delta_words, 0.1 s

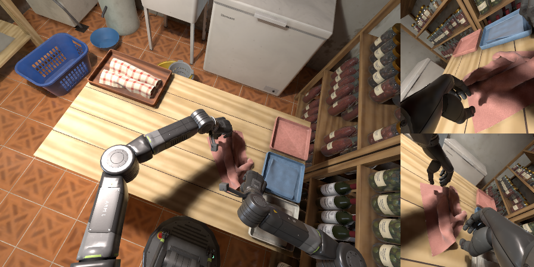R 252 768 109, 2 100 3, 51 -4 86, 20, tips 15 29 124, 21 64 125, 4 65 125, -13 65 122, -28 66 109. L 173 815 326, 3 100 1, -95 3 -32, 24, tips 15 -27 124, 21 -66 126, 4 -66 125, -13 -67 121, -27 -69 109. Base. Camera 858, 9 92 38, 100 -9 0

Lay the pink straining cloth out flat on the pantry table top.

R left 1 down 5 away 2 cw 1 open 2t500498500i500502500m500502500r500502500l500502500 L down 1 close 1t500500500i500499500m500500500r500500500l500500500 B500500500
